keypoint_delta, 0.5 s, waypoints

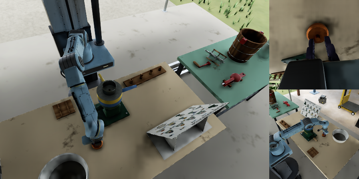R -124 928 302, 0 100 0, -95 0 -30, 26. Base. Camera 973, 7 80 59, 100 -9 0

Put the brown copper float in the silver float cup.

R497513499501500500501500500
